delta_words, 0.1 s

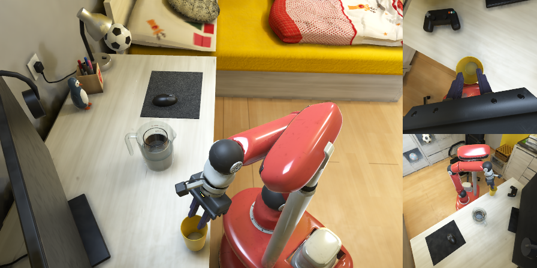R -16 743 346, -30 93 -22, -60 -1 80, 30. Camera 877, -1 76 65, 100 1 0

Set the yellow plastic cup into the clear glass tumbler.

R left 5 down 20 near 3 tipaway 0
